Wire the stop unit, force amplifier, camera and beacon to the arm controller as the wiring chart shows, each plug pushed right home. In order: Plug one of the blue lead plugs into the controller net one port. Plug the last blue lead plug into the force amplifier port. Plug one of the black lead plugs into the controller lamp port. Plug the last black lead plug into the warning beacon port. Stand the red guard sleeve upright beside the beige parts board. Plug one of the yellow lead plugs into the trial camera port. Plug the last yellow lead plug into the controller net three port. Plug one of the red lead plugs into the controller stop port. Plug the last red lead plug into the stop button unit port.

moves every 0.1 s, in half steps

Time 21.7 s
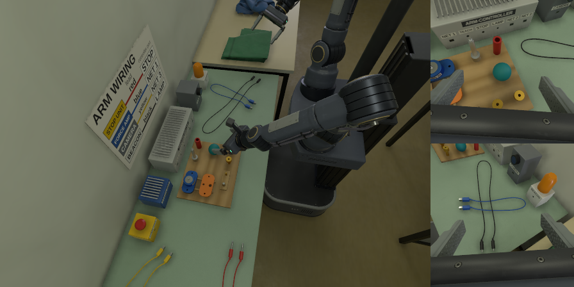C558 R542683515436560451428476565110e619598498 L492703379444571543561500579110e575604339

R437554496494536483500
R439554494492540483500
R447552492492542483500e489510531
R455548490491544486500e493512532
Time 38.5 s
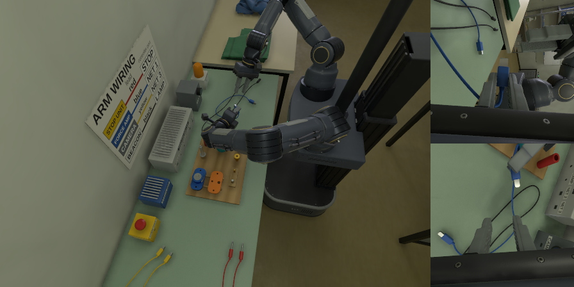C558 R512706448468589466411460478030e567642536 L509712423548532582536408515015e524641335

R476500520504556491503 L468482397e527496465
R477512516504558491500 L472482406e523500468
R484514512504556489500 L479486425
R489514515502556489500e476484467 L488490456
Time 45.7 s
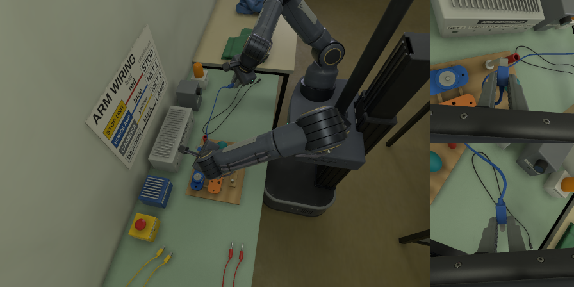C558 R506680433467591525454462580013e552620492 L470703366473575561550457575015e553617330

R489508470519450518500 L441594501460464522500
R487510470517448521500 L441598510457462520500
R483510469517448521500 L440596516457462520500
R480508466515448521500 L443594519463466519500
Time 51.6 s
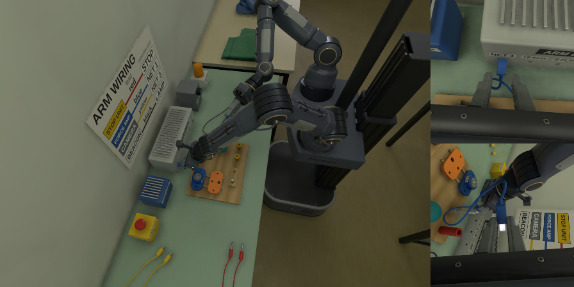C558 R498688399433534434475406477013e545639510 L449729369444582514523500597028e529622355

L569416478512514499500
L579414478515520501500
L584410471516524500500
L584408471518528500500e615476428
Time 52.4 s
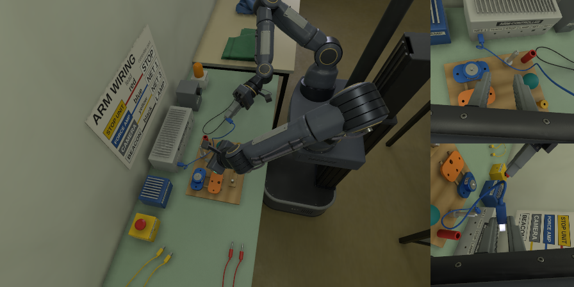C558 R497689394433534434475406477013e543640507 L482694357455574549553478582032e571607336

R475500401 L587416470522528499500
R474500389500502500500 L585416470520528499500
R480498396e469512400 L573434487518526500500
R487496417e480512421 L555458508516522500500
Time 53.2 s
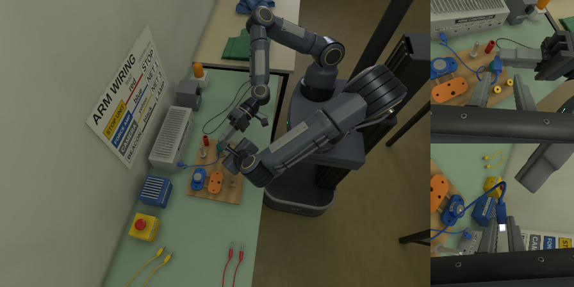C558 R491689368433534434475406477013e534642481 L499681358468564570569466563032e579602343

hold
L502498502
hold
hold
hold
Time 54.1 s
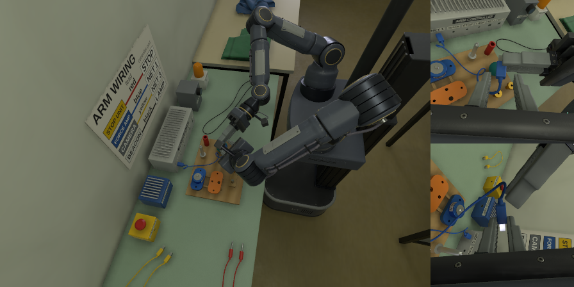C558 R491689368433534434475406477013e534642481 L495686362470564571570464562032e576604339

L488524527500502500500
L493520522
L497510513
hold
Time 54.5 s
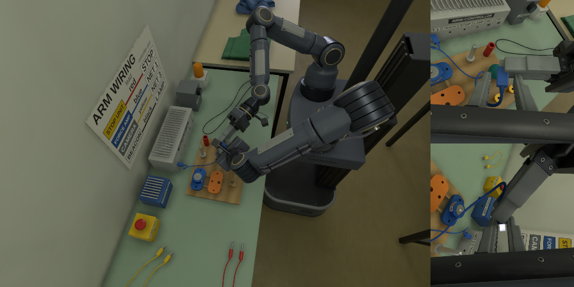C558 R491689368433534434475406477013e534642481 L494690366470564571570464561032e573606336

hold
L502498502500500500468
L502498502
hold
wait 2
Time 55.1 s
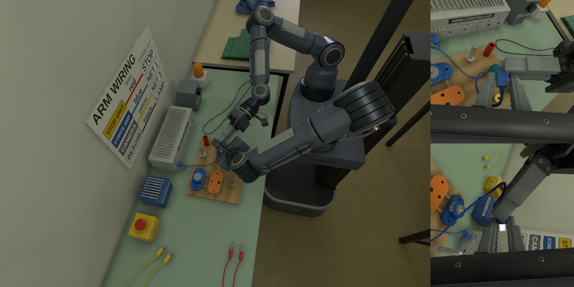C558 R491689368433534434475406477013e534642481 L494690366470564571570464561016e573606336

hold
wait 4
R502498502500500500517
hold
hold
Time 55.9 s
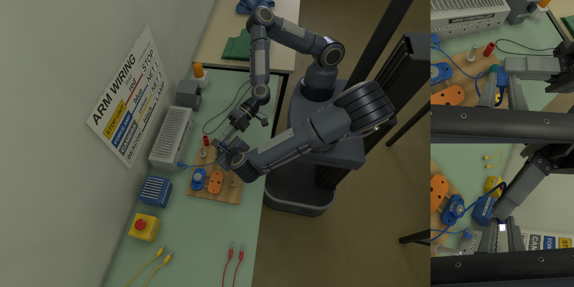C558 R491689368433534435474406477018e535642480 L494690366470564571570464561015e573606336

hold
hold
hold
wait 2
R518490516
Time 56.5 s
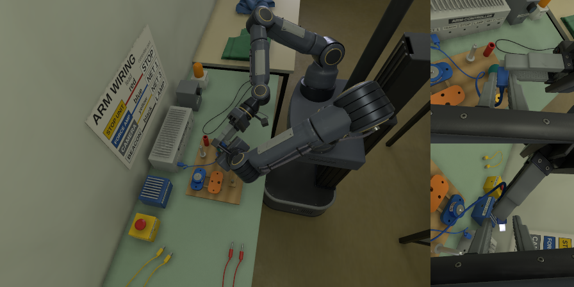C558 R491689368433534435474406477030e535642480 L494690366470564571570464561015e573606336

R536480533 L500500498498498500500
R557466544498498500500 L489506478497492503500
R569456542 L473514455493486506500
R575444522 L455524428492478508500
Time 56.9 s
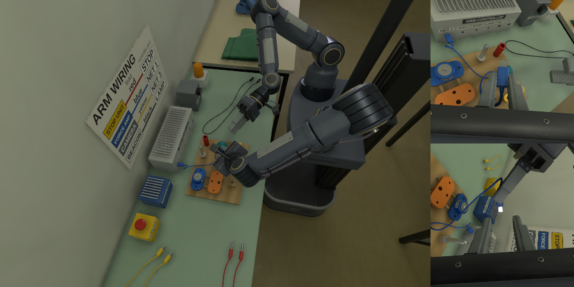C558 R503681377433534434475406477030e539635488 L489692359464565567567468567015e572607335

R574438499 L442532411488472511500
R565446489e532452488 L431544407486470511500e476532460
R553458490e524466490 L425556413484468512500e469540454
R528478498e513484495 L421570434484468512500e461546456
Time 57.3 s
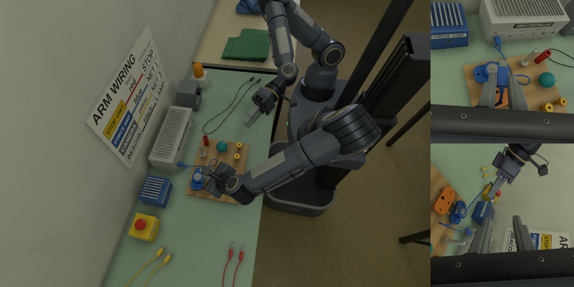C558 R514671375433534434475406477030e546625487 L475703340446567551553480583015e567613327

L421580452482468510500e454552459
L425592470483468508500
L428600482483470508500
L429600488485472507500
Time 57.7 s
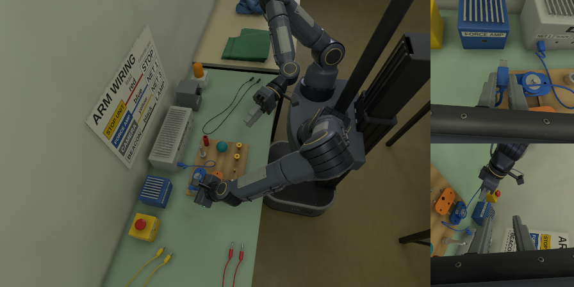C558 R515671375433534434475406477030e547624487 L459723334434569531535492593015e556626318

L430592489485474507500
L433574495489478505500
L435556505491486504500
L445538511495492503500
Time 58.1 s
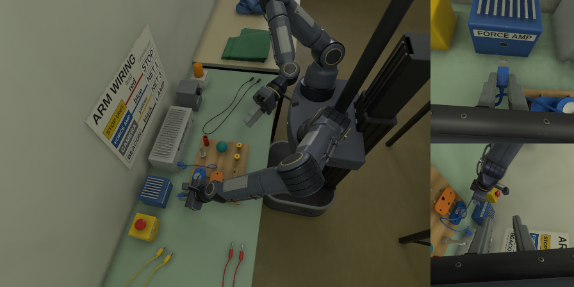C558 R515671375433534434475406477030e547624487 L445738333429568517523499597015e544642314

L455524510
L475508508
hold
L500496502
hold
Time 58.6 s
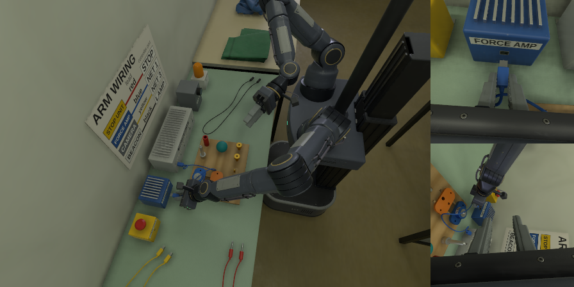C558 R515671375433534434475406477030e547624487 L440740334428568516521500598015e539646316

hold
L495498505
L489496507500500498500
R502498502 L485496507
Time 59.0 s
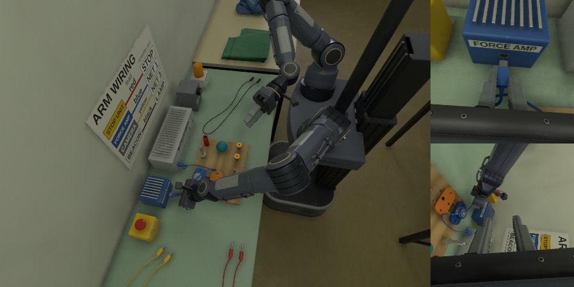C558 R515671375433534434475406477030e547624487 L439740335429568516522500598015e537646317

L485496506
L485498507
L481498508
L473498508
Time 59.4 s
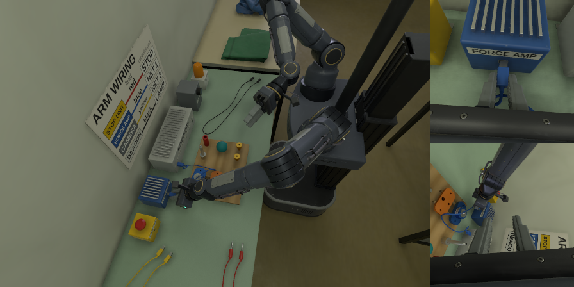C558 R515671375433534434475406477030e547624487 L437740335429569516521500598015e534645321

L472500511
L481500508
hold
L485500506
L487500505
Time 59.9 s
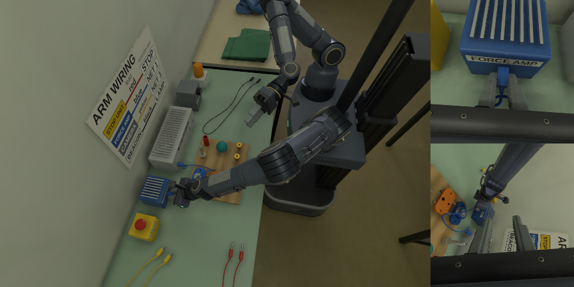C558 R515671375433534434475406477030e547625487 L434739335430569516522500598015e532645323

L497500505
L505500503
L507500503
hold
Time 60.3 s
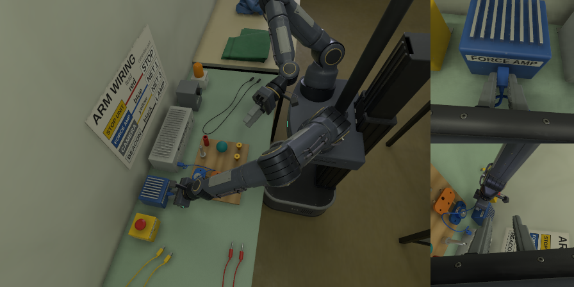C558 R514671375433534434475406477030e547624487 L434739335429569515521500598015e533645322

hold
hold
L505500505500502500514
L505500505500502500513
hold
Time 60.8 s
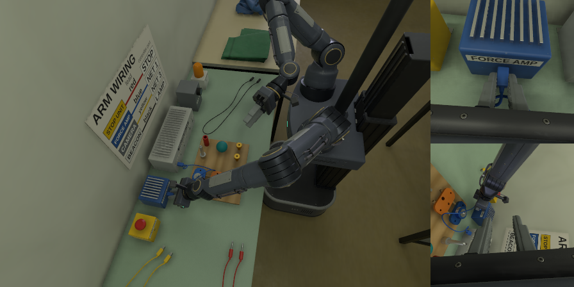C558 R515671375433534434475406477030e547624487 L434739335429568515521500598015e533646321

hold
hold
hold
hold
L502496500
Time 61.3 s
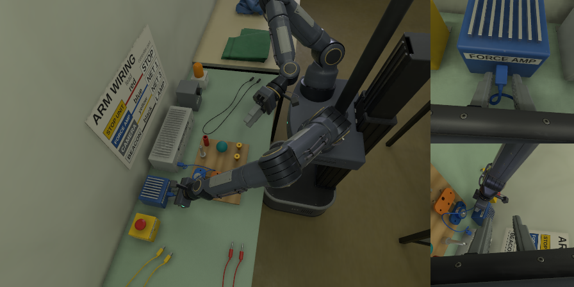C558 R515671375433534434475406477030e547624487 L434740336429569516522500598028e533646321

hold
hold
hold
R482504527498510492500 L520476497
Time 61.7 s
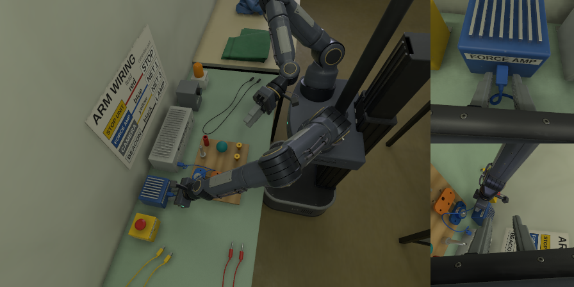C558 R515671375433534434474406477030e547624487 L435740336429569516522500598028e533646321

R459512553496520484500 L541452499
R438516580493528477500 L564436518500508500500
R430522596490532474500e511508557 L578438546500518498500
R427526611489536472500e515510564 L587452576497528497500
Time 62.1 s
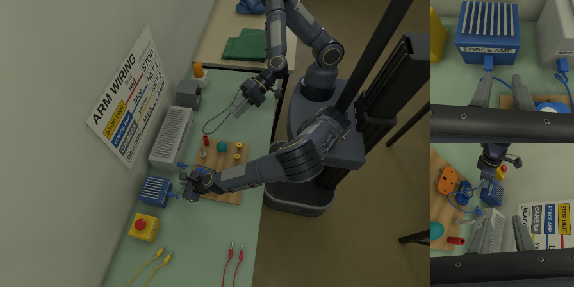C558 R501675392427543446455411490030e549625496 L448727341431569521529500596028e543634320

R432526616489536472500 L589470601497536497500
R440522621489534472500 L590480613499540496500
R450518622488530476500 L585482612499540496500
R462516630487528480500e549500569 L586484616499542496500
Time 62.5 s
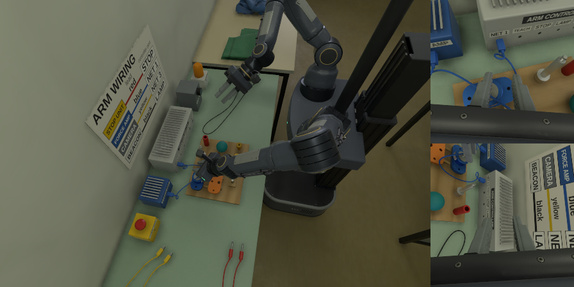C558 R489680417426553460439421509030e556625509 L465723363441571538554501584028e551626322

R471516634487528480500e555500569 L584486622497544497500
R477516633488526482500e559496562 L576486624497544497500
R480514634488524482500e564494555 L568486626497544497500
R484516637486524483500e567496552 L562488627497544497500
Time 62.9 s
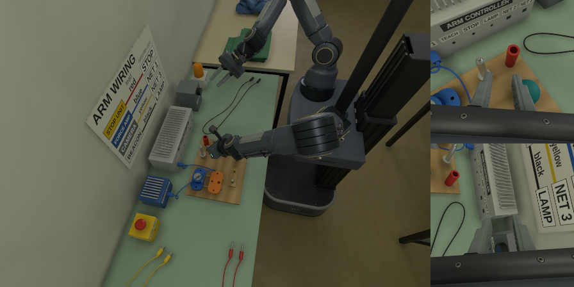C558 R484684444427560468432432528030e568624522 L480721388456573552577501564028e551620328

R491516638486524485500e568496546 L558492628497546497500
R504514634486524485500e571496541 L556494627497544497500
R517512629487524487500e576496538 L559494624497542497500
R534514632485524487500e586498536 L566494624495544497500
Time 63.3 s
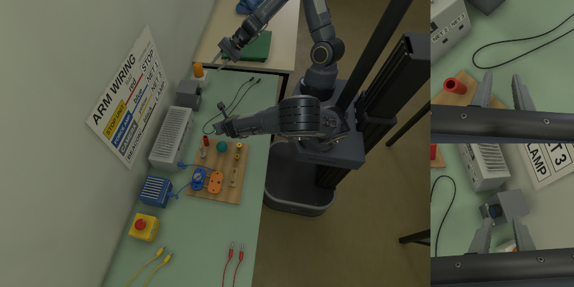C558 R485687472428564474432443546030e584623532 L491720415476575561593500537028e543617340

R549516624485522489500e592502534 L571496619496542499500
R559516622485522489500 L576500618496542499500
R561514615485520489500 L579504613496540499500
R560514611485520489500 L577506610496540499500
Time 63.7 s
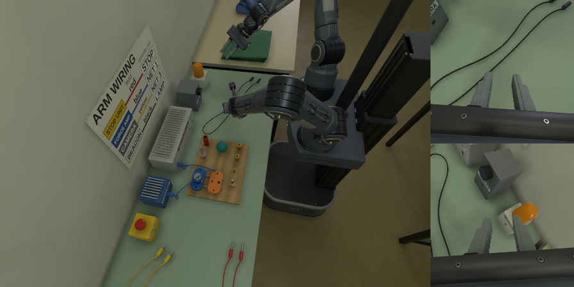C558 R496690497430567477436454562030e604625539 L507720439495578563600500508028e536616355

R560514611486520491500 L577506610498540500500
R569514611486522491500 L575506612498540500500e469512589
R576512606483522489500 L573506612496540501500e475516596
R586512599479526490500 L565508614496542501500e480520607
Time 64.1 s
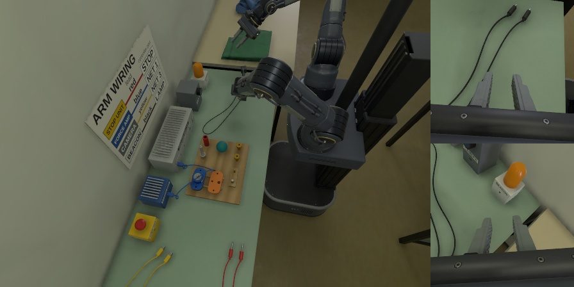C558 R510693520431570480444466576030e624634545 L521722463513580559598500478028e530618374

R597514591477528491500 L559512616496544501500e485526614
R610516575475530491500 L554514621496544501500e489534620
R614516560473532492500 L553516621497542503500
R616516547473532492500 L548524610498538502500
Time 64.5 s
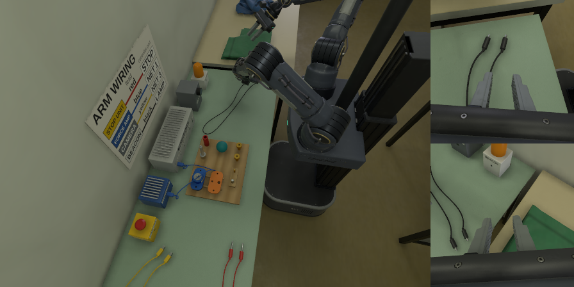C558 R533696535431570483461484591030e648642541 L532726488529582550586500449028e528624398

R615516543473532492500e604552453 L544536594498534500500
R598514535476526493500e590568463 L533548562500522500500
R576512526481520496500e566570473 L519550530
R540506513491512496500e534546488 L506532509
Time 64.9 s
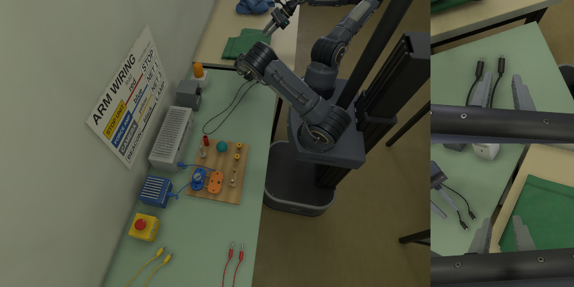C558 R551699542430570484478500597030e666654532 L538735500535582545579500438028e527635414

R515504503e510520498
R502500498500500498500e500502502 L500500498
hold
L502498498
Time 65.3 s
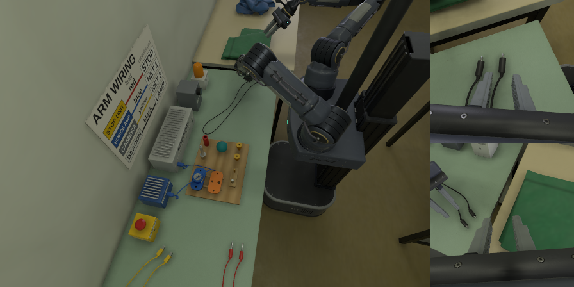C558 R552699542431571484478501598030e668656532 L538736500535582545579500439028e527636415

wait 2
R501498496 L501498496
hold
R501498496 L501498496
hold
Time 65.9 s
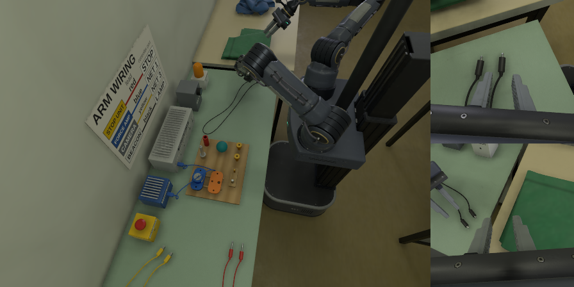C558 R551699542431571484478501598030e668656532 L538736499535582546579500439028e527636414

hold
hold
L508514508500500500491
L514530517
L519540522
